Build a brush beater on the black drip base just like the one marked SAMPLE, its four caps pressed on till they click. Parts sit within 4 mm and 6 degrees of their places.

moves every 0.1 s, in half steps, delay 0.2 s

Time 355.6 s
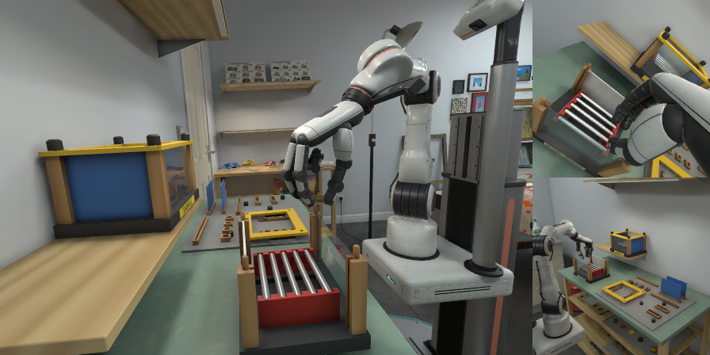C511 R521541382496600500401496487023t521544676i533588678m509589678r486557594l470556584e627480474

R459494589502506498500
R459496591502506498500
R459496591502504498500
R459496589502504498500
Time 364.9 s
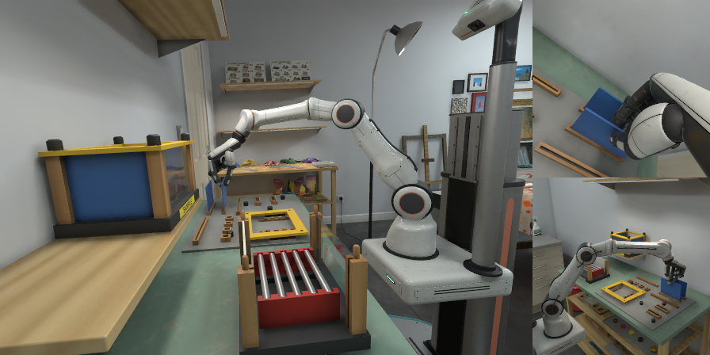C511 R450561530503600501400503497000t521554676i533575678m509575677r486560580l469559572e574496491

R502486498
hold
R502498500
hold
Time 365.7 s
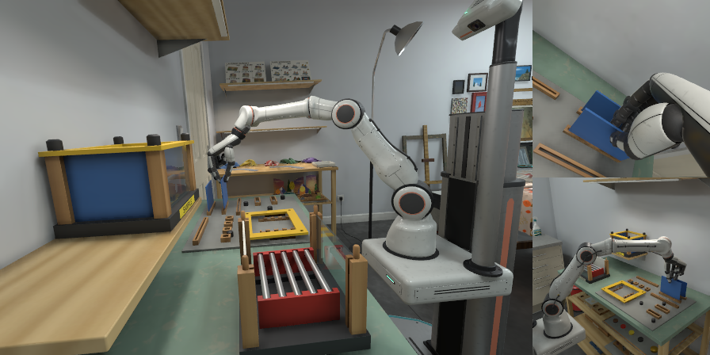C511 R451557530503600501400503498000t522555676i533575678m509575677r486561580l469559572e574496490

R530448466500498500500
R532446449500492500500
R533450437500484500500
R535454431500480500500
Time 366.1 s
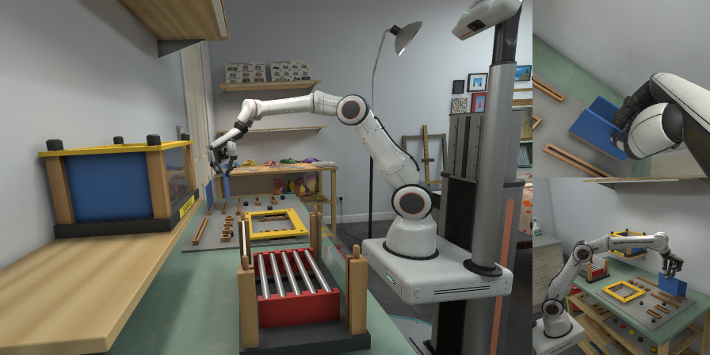C511 R455548524502600501400502496000t522555676i533575678m509575677r486561580l469559572e580491486

R537458427498476500500
R534462423498474500500
R532464421498472498500
R532468423498472498500
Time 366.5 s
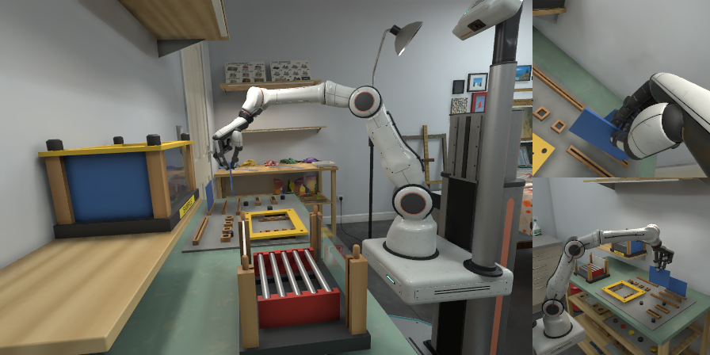C511 R463539509501600502402501481000t522555676i533575678m509575677r486561580l469559572e588486480

R534470423498470498500
R534470421498472498500
R532468419498472498500
R532468419498472500500
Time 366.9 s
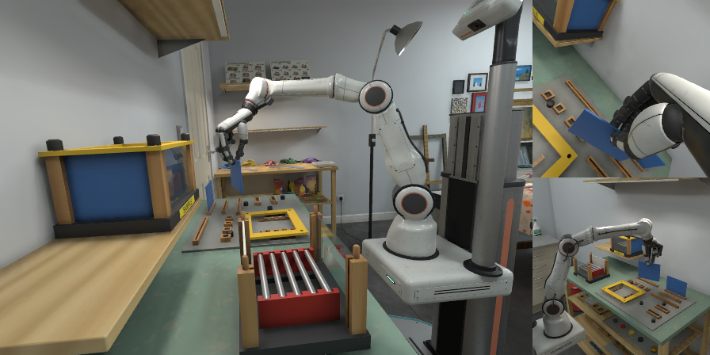C511 R471533493500600502408501461000t522555676i533575678m509574677r486561580l469559572e593484475

R534470421498472500500
R534470421498470498500
R532470419498468498500
R530472420498470498500
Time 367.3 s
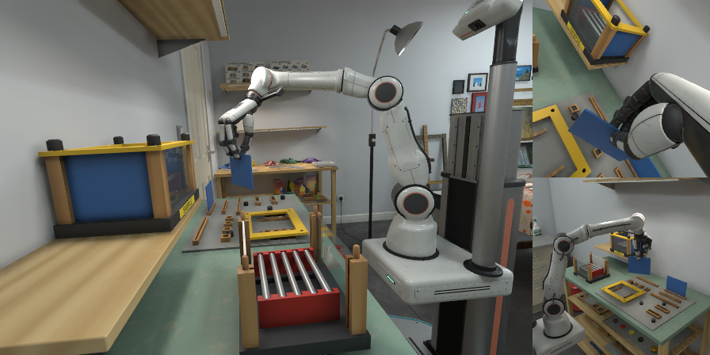C511 R479526476499600503418501442000t522555676i533575678m509574677r486561580l469559572e598482472

R530472422498470498500
R530472420498468498500
R530474420498468498500
R530476418498470498500
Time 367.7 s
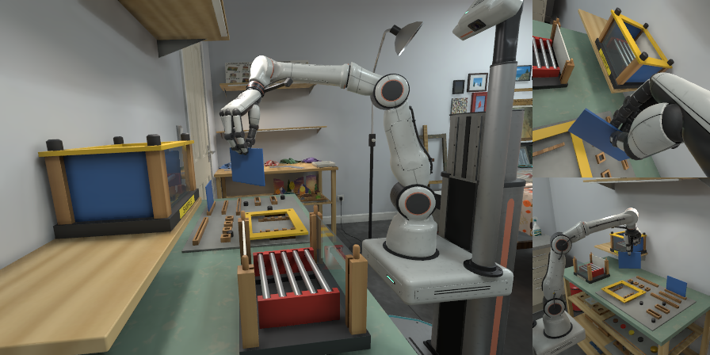C511 R486520459499600503434501425000t522555676i533575678m509574677r486561580l469559572e599482469

R528480418498472498500
R526484416498474498500t501518494i498491496m500493497
R526490414496476498500
R524494412496478498500
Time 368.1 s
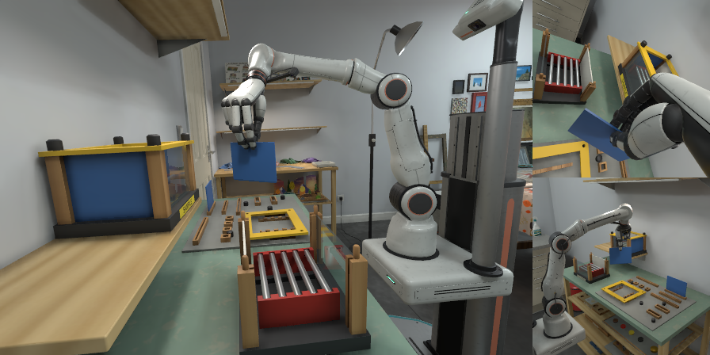C511 R493516442499600502451502413000t522555676i533575678m509574677r486561580l469559572e598482467

R522496414498480500500
R522496414498480500500
R520496416498482500500
R520496414498484500500
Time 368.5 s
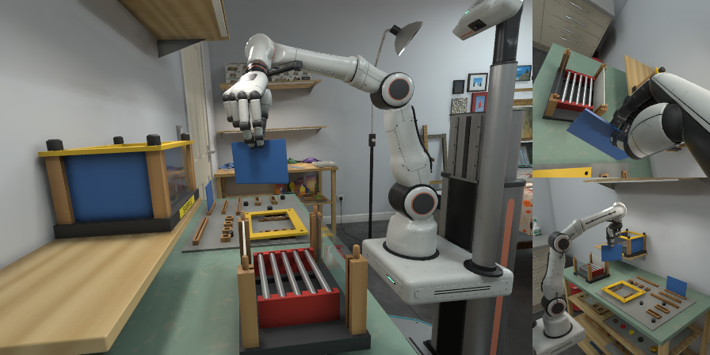C511 R498515423499600502466501406000t522555676i533575678m509575678r486561580l469559572e598482464

R520498414498484500500
R518498414496486500500
R518498414496486500500
R518500416498486500500
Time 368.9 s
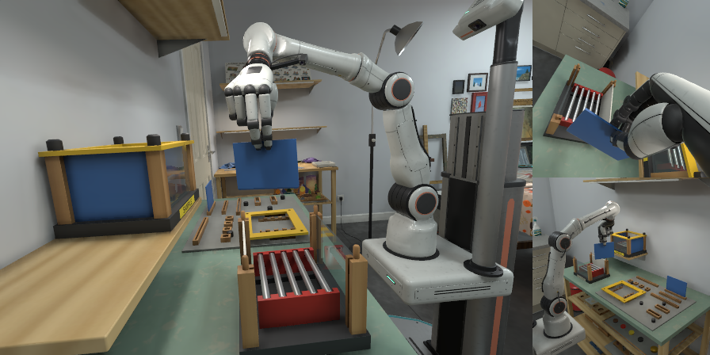C511 R503515405499600502478502402000t522555676i533575678m509575678r486561580l469559572e595483460

R516500415498488500500
R516498415496488500500
R518496414496488500500t501517494m499492496
R518498416496488500500
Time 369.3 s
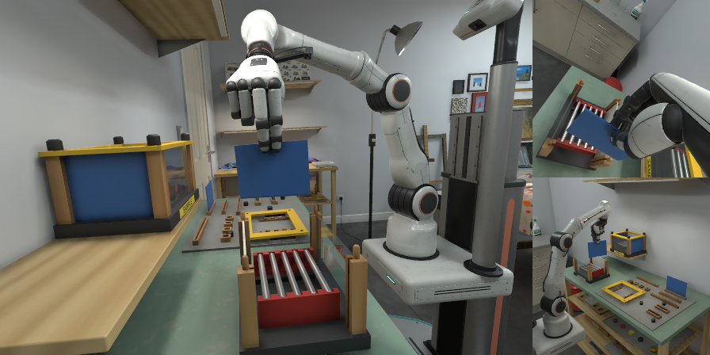C511 R506515386499600502488501401000t521555676i533575678m509575678r486561580l469559572e590485454

R516498417496488500500
R516498415498490500500
R516498413498490500500
R516502413496490500500
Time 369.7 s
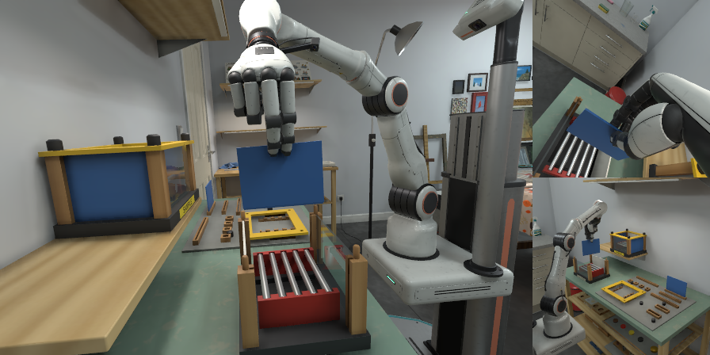C511 R510515367499600501498501400000t521555676i533575678m509575678r486561580l469559572e583489446

R514506417496490500500
R513510429496492498500
R508514445496494498500
R505516466
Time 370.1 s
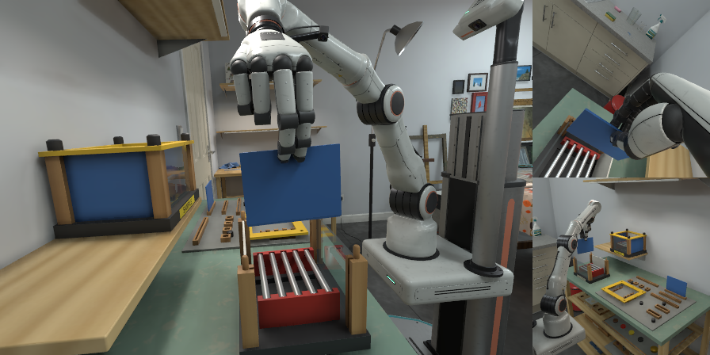C511 R513516348499600501505501400000t521555676i533575678m509575678r486561580l469559572e576496435

R505518482
R504512494
hold
hold
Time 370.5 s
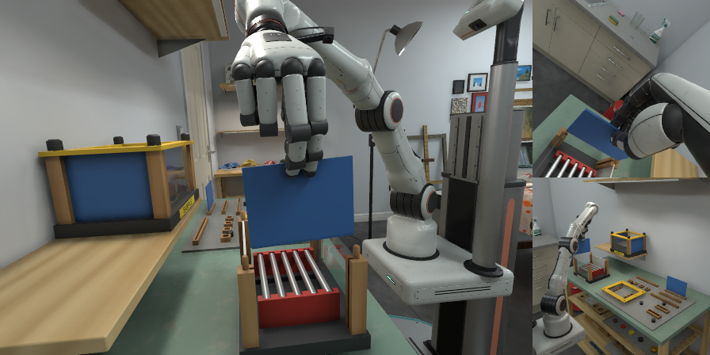C511 R514521341500600500507500400000t521555676i533575678m509575678r486561580l469559572e576498433

hold
hold
hold
hold
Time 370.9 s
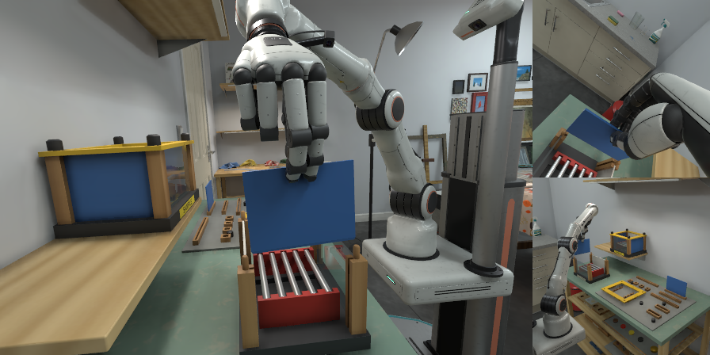C511 R514521341500600499507499400000t521555676i533575678m509575678r486561580l469559572e576497433

R502498506
R500496506
R500496506
Rm499491495
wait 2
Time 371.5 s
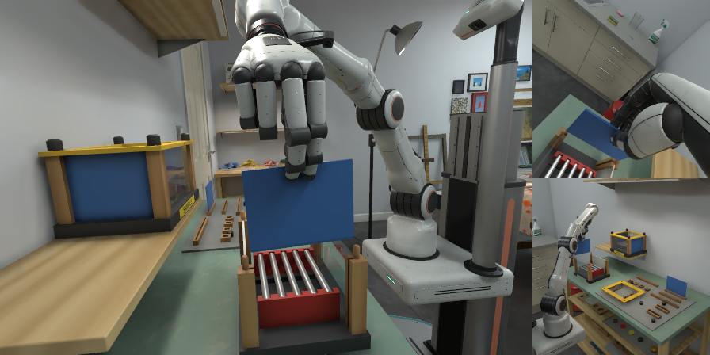C511 R514521342500600499507499400000t521555676i533575678m509575678r486561580l469559572e576497433

Rt501522492i498489496m499489495
R506498504498500504500t502523491m499489494
R508498503496502506500
R508496503496502504500
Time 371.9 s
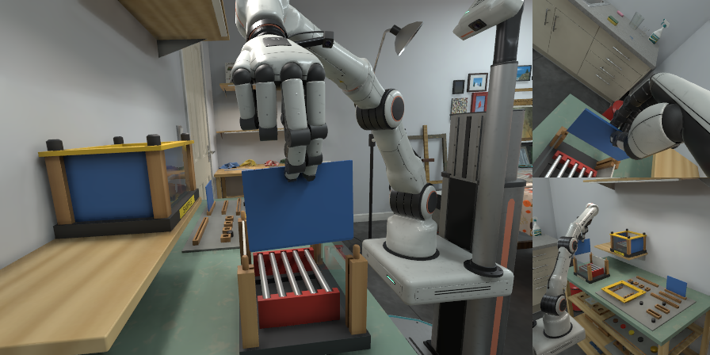C511 R514521342500600499507499400000t521555676i533575678m509575677r486561580l469559572e576497434

R504500504496502504500i497489495
R502504504
R504506504
R502508502
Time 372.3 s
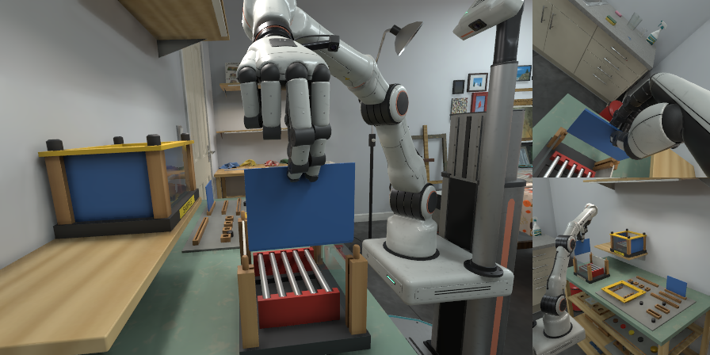C511 R514521342497600497506497400000t522555676i534574678m510575677r486561580l469559572e581493437

R502506502
R502506502
R502506502
R502508504
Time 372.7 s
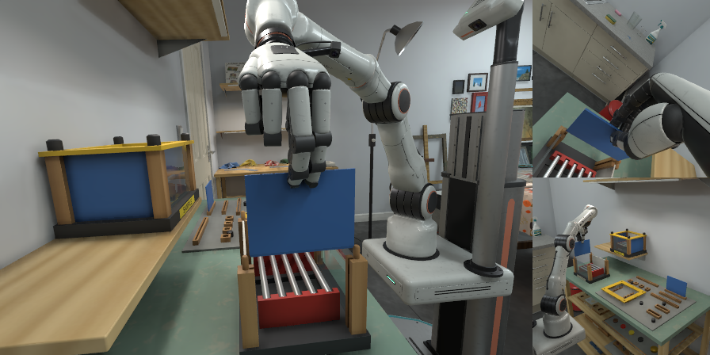C511 R514524342496600496506497400000t522555676i534574678m510575677r486561580l469559572e582492438

R502508504
R500508502
R500506502
hold
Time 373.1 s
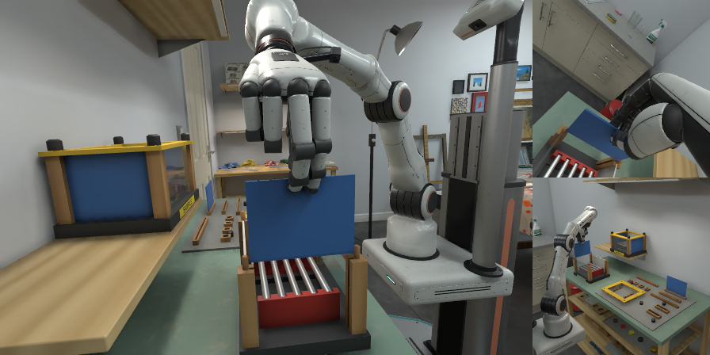C511 R514526342496600496506497400000t522555676i534574678m510575677r486561580l469559572e583492438

hold
hold
hold
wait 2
R504498502
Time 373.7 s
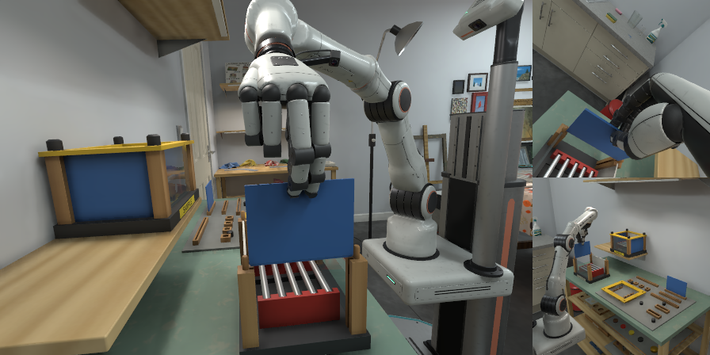C511 R514527342496600496506497400000t522555676i534574678m510575677r486561580l469559572e583492438

hold
hold
R502500504
hold
R502500502
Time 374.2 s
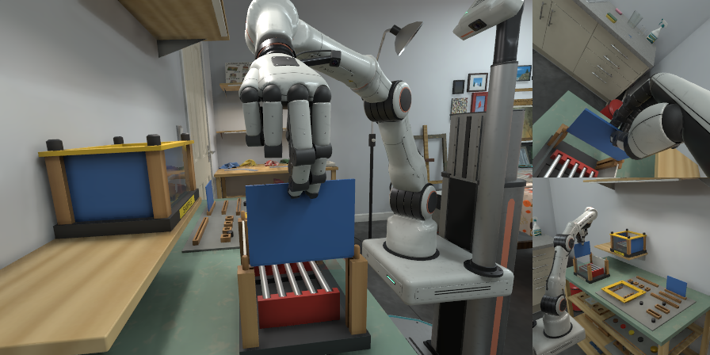C511 R514527342496600496506497400000t522555676i534574678m510575677r486561580l469559572e583491438

R502500502
R502502502
R502502504
R502504504
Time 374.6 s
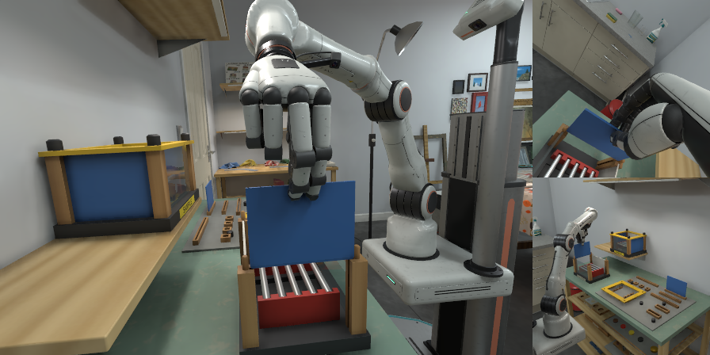C511 R514528342496600496506497400000t522555676i534574678m510575677r486561580l469559572e583491439

R502504502
R502504502
R502506502
R500508504
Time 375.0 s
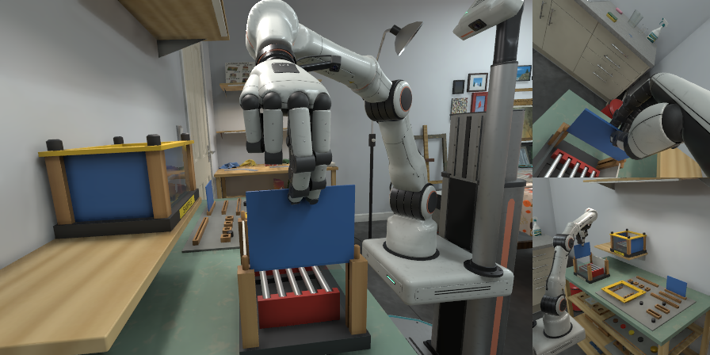C511 R514529342496600496506497400000t522555676i534574678m510575677r486561580l469559572e584491439

R500508502
R502508502
R504508502
R504508504
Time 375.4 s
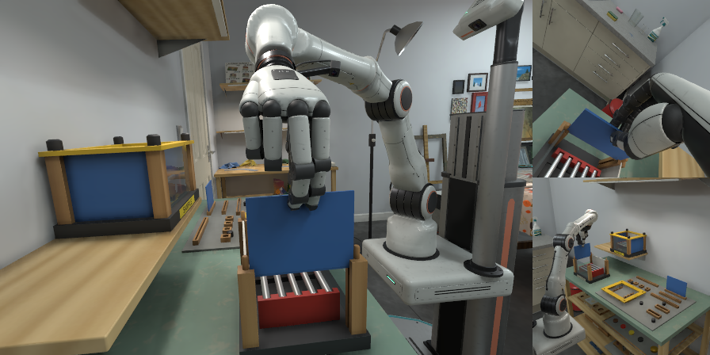C511 R514532342496600496506497400000t522555676i534574678m510575677r486561580l469559572e584491439

R502508504
R500510502
R500510502
R502508502
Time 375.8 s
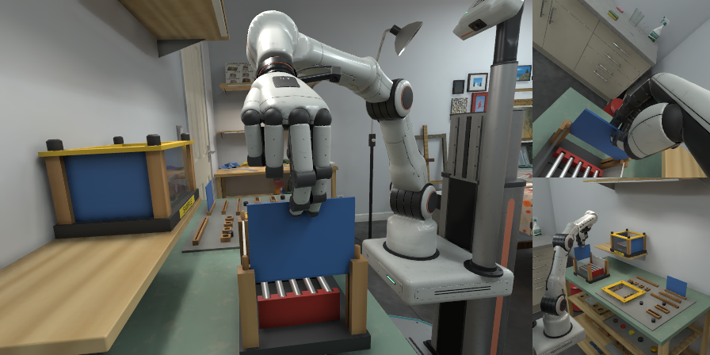C511 R514534342496600496506497400000t522555676i534574678m510575677r486561580l469559572e585490440

R502506504
R502508504
R502510502t503523492m498488494
R502508502
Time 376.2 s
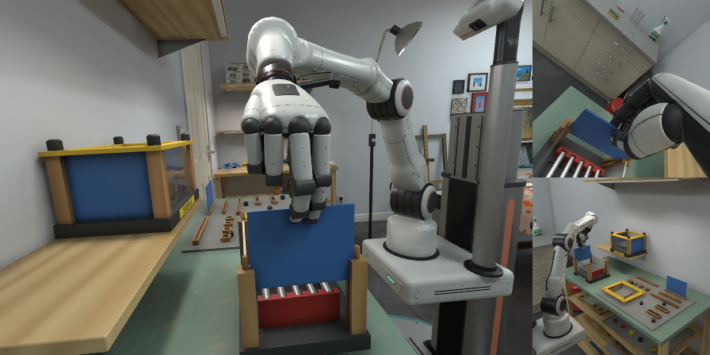C511 R514537342496600496506497400000t522555676i534574677m510575677r486561580l469559572e585490440

R502506502
R502508504
R502510504
R502508502
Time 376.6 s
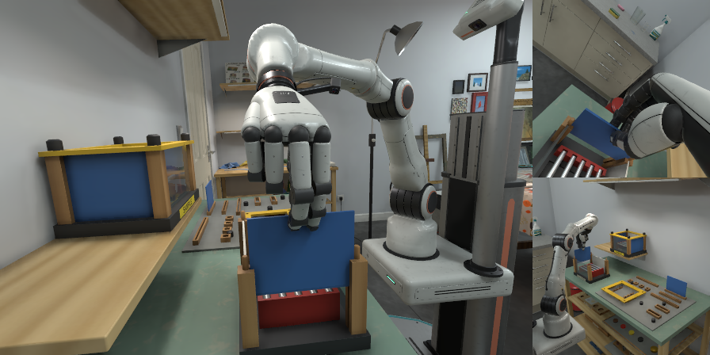C511 R514539342496600496506497400000t522555676i534575678m509575678r486561580l469559572e585490440

R502506502
R502508502
R502510502
R502510502
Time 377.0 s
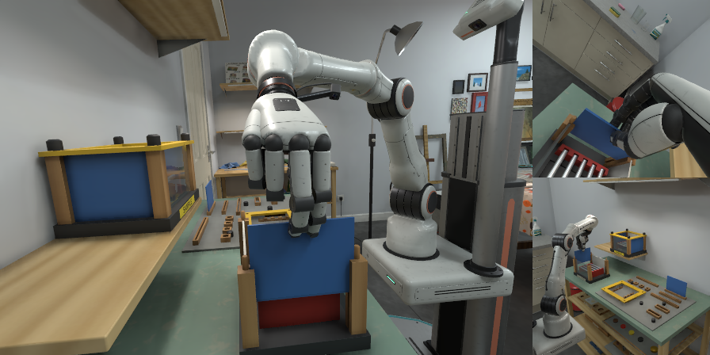C511 R514542342496600496506497400000t522555676i534575678m509575678r486561580l469559572e586490440

R502508504
R502508504
R500508502
R500508502
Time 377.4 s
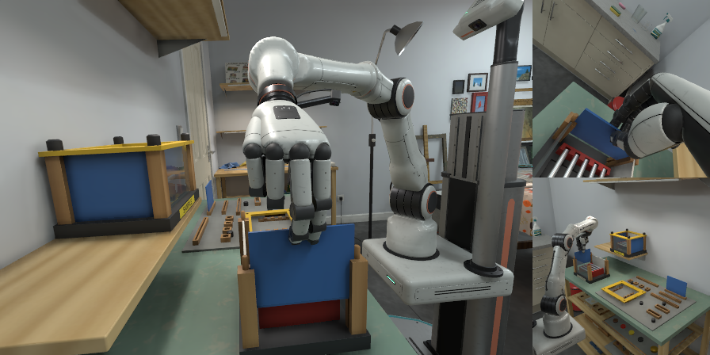C511 R514544342496600496506497400000t522555676i534575678m509575678r486561580l469559572e586489441

R502508502
R502508502
R504508502
R504510504
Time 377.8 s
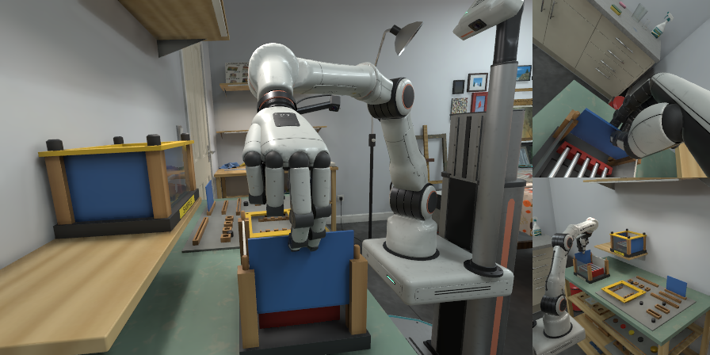C511 R514547342496600496506497400000t522555676i534575678m509575678r486561580l469559572e586489441

R502508502
R500508502
R502510502
R502510502
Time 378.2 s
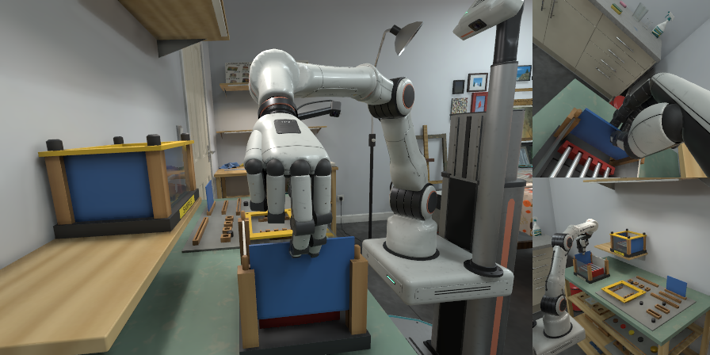C511 R514549342496600496506497400000t522555676i534575678m509575678r486561580l469559572e586489441

R502508502
R502508502
R502508502
R502508504
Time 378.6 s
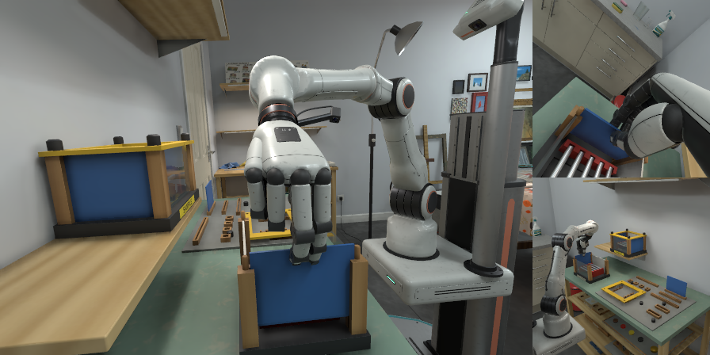C511 R514552342496600496506497400000t522555676i534575678m509575678r486561580l469559572e586489441

R502508504
R500508502
R500508502
R502510502
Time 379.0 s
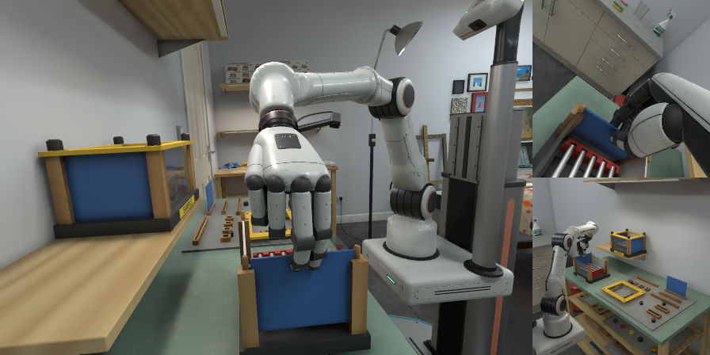C511 R514554342496600496506497400000t522555676i534575678m509575678r486561580l469559572e586489441

R502508502
R502506502
R502506504
R502504504
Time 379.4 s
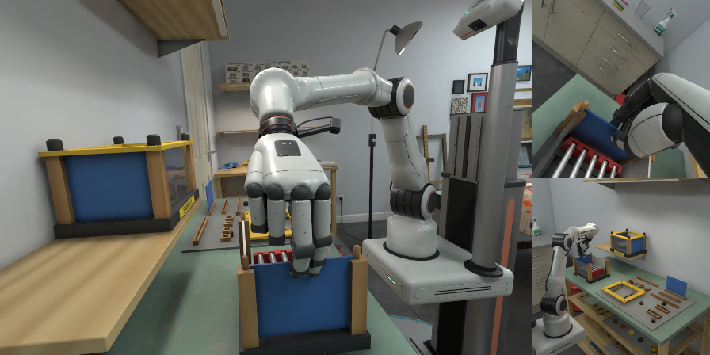C511 R514557342496600496506497400000t522555676i534575678m509575678r486561580l469559572e586489441

R502500502
hold
R502500502
hold
hold
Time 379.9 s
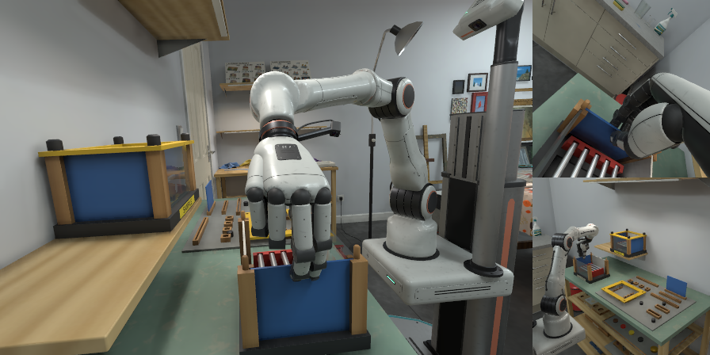C511 R514557342496600496506496400000t521555676i533575678m508575678r486561580l469559572e586489441

Rt501514495i498493497m499492496
Rt500502499i500499499m500499499
Rt500499500i500501500m500501500
Rt500499500i500501500m500502500
Rt500499500i500502500m500502500
Rt500498500i500503500m500502500
Rt500492500i500509500m500509500r500498503l501498503
Rt500490500i500511500m500511500r500496505l501497504
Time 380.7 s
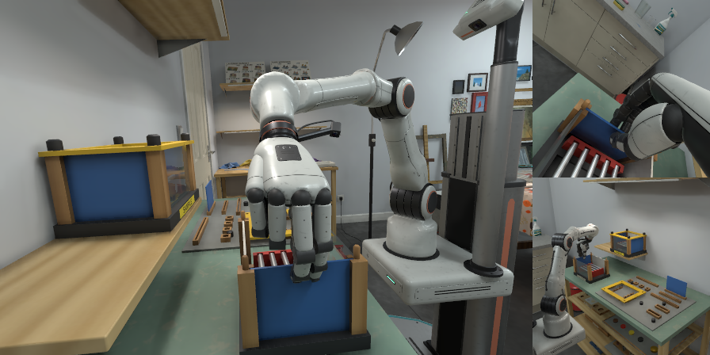C511 R514558342496600496506497400003t521553676i534577677m509577678r486561580l469559572e586489441

Rt500494500r500497509l501497508
Rr500499507l500500505
Rr500500506l501500503
Rl500500502
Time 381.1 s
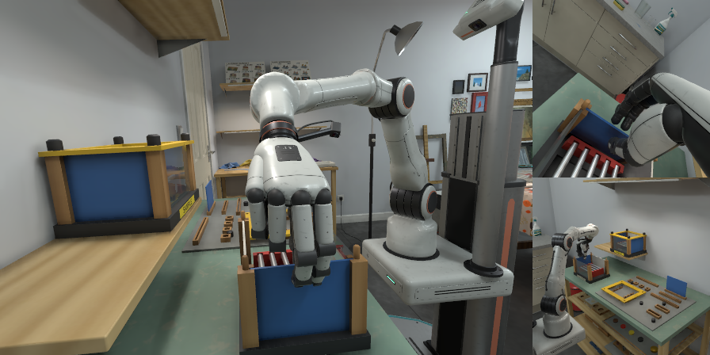C511 R514558342496600496506497400023t521544676i534588677m509588678r486557589l469556580e586489441

Rr500500503l500500502
Rr500500503l500500502
Rl501500502
R502492502
R502476502l501499502
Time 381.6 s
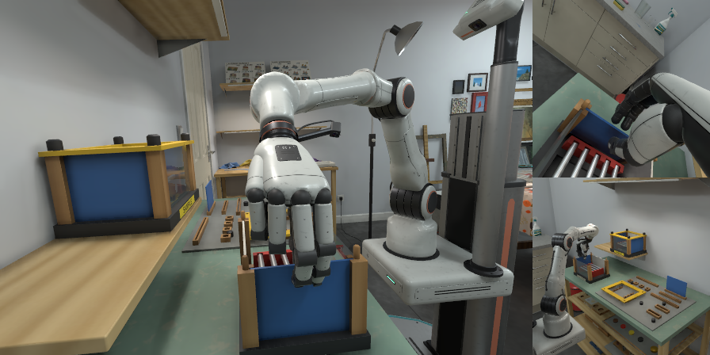C511 R514558342496600496506497400023t521544676i534589677m509589678r486557594l469556583e586489441

R500458504l500499501
R501438508
R499430520
R499434542
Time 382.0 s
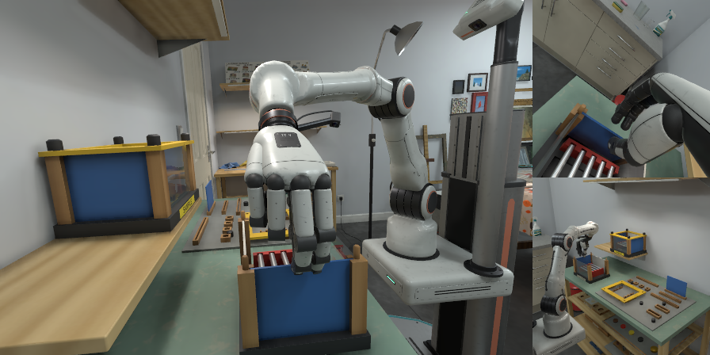C511 R514550342496600496506496400023t521544676i534589677m509589678r486557594l470555585e586489441

R495450567502504500500
R490472585502512498500
R487490593502520498500
R485498595502524498500
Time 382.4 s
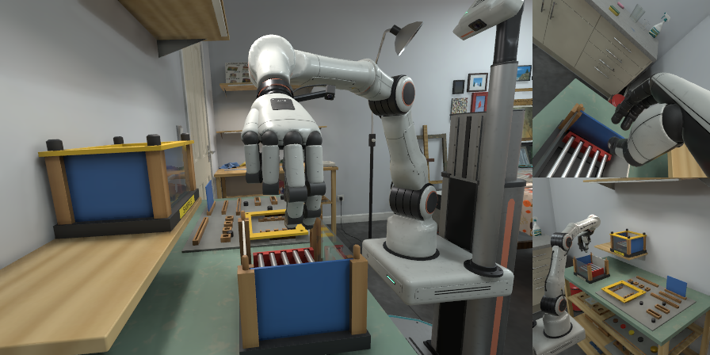C511 R513539352496600497503497400023t521544676i534589678m509589678r486557594l470555585e589487445

R483498598504526498500
R483498596504528498500
R481496596504530498500
R481496598504530498500
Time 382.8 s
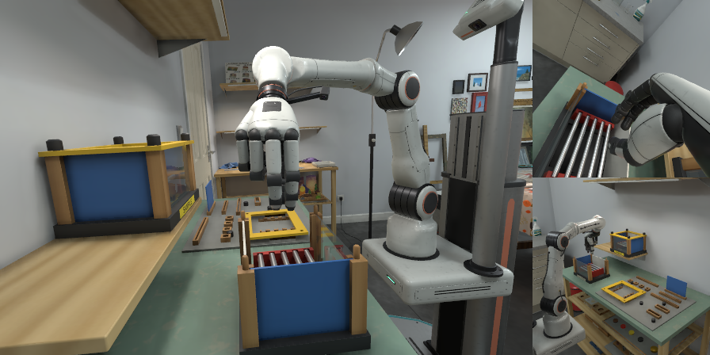C511 R508539375497600498482497402023t521544676i534589678m509589678r486557594l470555585e599482456

R479498598504530498500
R479500598504530498500
R477500596504530500500
R477500594504530500500
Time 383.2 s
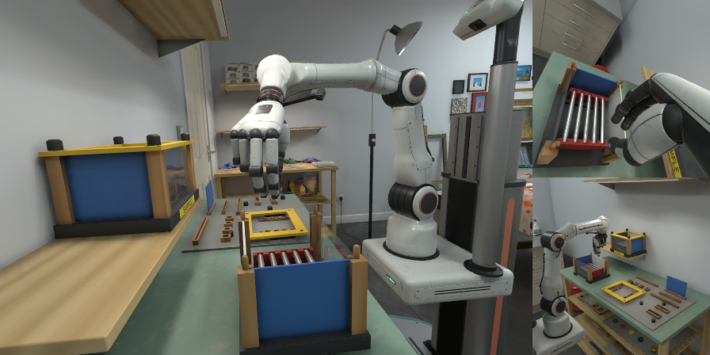C511 R503538395499600499460499409023t521544676i534589678m509589678r486557594l470555585e607480461

R477500594504528500500
R475502594504526500500
R471502594504526500500
R467502591504528500500
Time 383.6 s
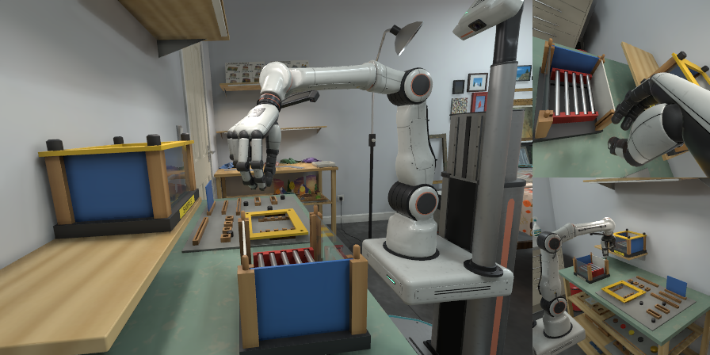C511 R498539412499600500443500418023t521544676i534589678m509589678r486557594l470555585e611480463

R463502589502528500500
R459504589502528500500
R459504589502528500500
R456506587504526500500
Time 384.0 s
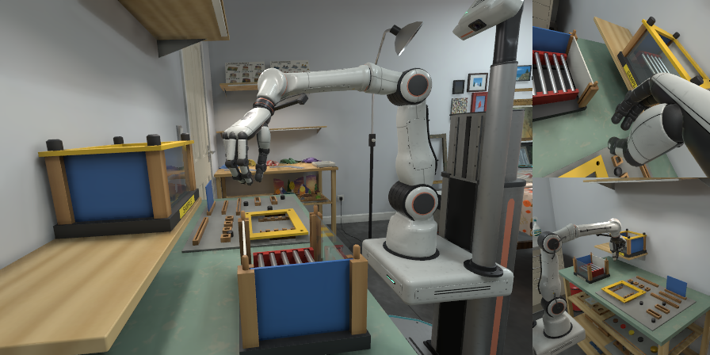C511 R488539433500600501425501433023t521544676i534589678m509589678r486557594l470555585e610480465

R454506588504526500500
R452506588502526500500
R454504586502526502500
R452506584502524502500
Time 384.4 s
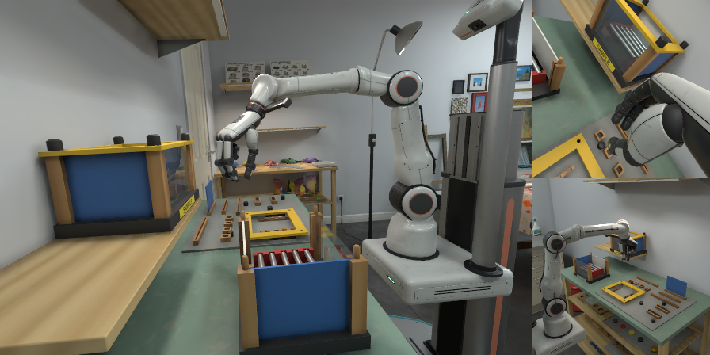C511 R479541450502600501415502447023t521544676i534589678m509589678r486557594l470555585e606480466

R452506584502524502500
R452508586502524500500
R452506586502522500500
R452508586504520502500
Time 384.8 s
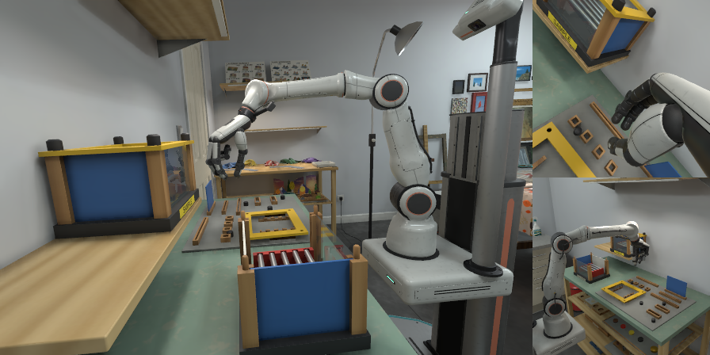C511 R468542468502600501407502464023t521544676i534589678m509589678r486557594l470555585e598482469

R456508585504518502500
R456508585502516502500
R456508585502516502500
R458510585502516502500
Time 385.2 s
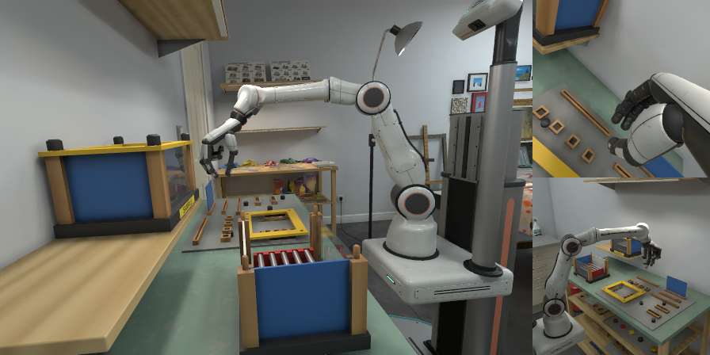C511 R457544486503600501403503478023t521544676i534589678m509589678r486557594l470555585e587486474

R458508583502514502500
R458510585502514502500
R458514585500512502500
R462518585500510502500
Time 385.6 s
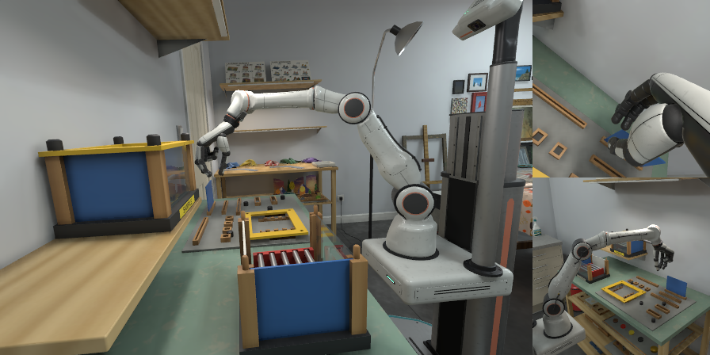C511 R446546507504600501401504490023t521544676i534589678m509589678r486557594l470555585e573495483

R468520581502508502500
R475522566502506504500
R482524549
R488526531502502502500
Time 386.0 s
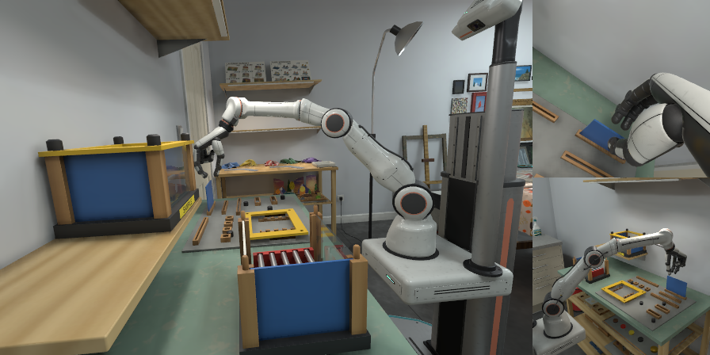C511 R438551525503600501400503496023t521544676i534589678m509589678r486557594l470555585e562505492

R495520516
R498508506
hold
hold
